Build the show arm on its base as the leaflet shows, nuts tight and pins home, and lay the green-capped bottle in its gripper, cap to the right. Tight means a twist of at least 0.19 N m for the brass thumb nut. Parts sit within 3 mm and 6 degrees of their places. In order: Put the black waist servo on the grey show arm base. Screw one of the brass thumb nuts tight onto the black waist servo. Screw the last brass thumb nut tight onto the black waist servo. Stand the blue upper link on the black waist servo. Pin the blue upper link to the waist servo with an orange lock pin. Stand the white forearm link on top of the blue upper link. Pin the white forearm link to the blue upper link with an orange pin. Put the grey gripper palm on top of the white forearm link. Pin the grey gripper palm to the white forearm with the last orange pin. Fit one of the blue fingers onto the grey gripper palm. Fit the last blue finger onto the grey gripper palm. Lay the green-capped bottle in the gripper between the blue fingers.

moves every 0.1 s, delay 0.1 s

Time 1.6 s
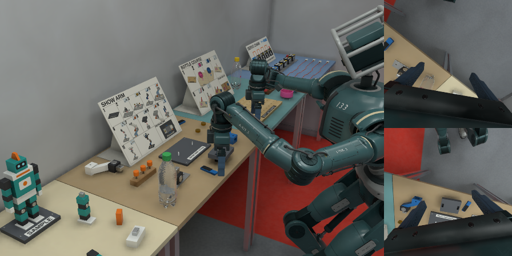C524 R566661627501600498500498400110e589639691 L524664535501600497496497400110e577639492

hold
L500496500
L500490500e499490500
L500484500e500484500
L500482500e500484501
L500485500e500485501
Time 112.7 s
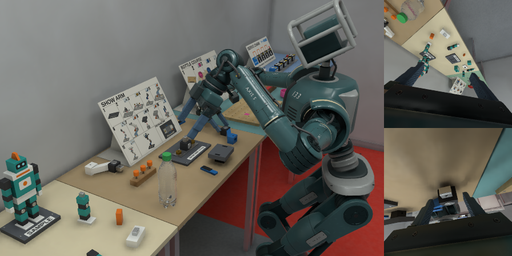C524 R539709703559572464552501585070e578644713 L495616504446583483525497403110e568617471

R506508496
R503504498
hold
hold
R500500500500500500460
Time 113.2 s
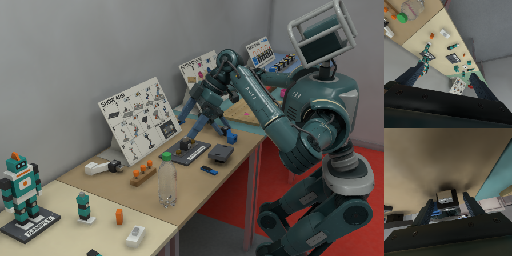C524 R542712701559572463552501585070e580645714 L495616504446583483525497403110e568617471

R500500500500500500460
R500500500500500500460
R500500500500500500460
R500500500500500500460
R500500500500500500490
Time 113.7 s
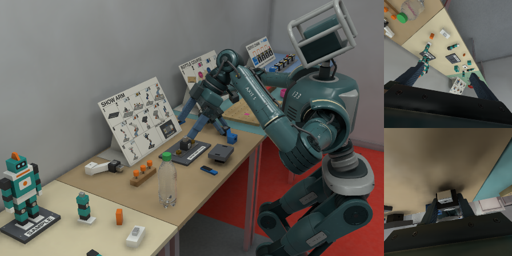C524 R542712701559572463552501585044e580645714 L495616504446583483525497403110e568617471

R500499500500500500490
R500494500500500500490
R500487500
R500482500
R500482500
R500485500
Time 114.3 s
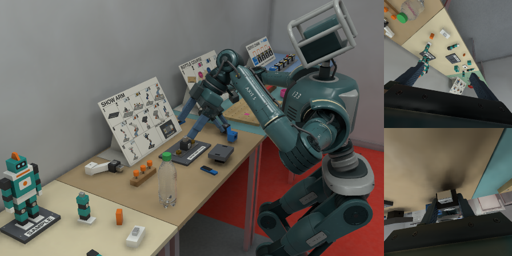C524 R542707701559572464552500585043e581643715 L495616504446583483525497403110e568617471

R500490500
hold
hold
hold
R495494494502499505500
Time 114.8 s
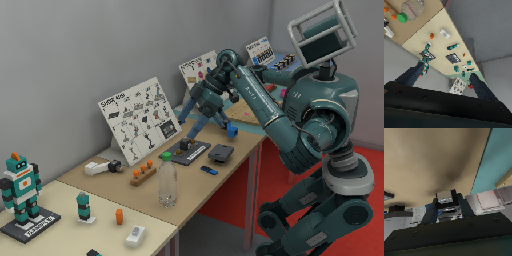C524 R542703701559572463552501585043e582642716 L495616504446583483525497403110e568617471

R489488488505499510500
R482480482510500517500
R477476477512500521500
R473471474514500524500
R472470473514500525500
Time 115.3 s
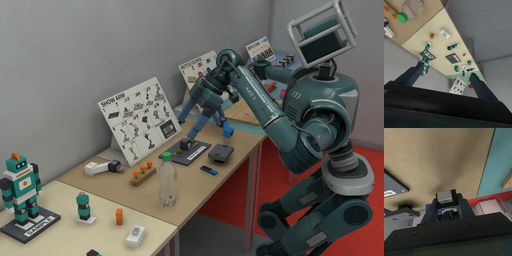C524 R535695694541588475551501586043e586636719 L495616504446583483525497403110e568617471

R472470474514500525500e502481501
R472469474514499525500e497482498
R473469474514499524500e494483496
R472468473514499524500e488484492
R472467474515500524500e484484489
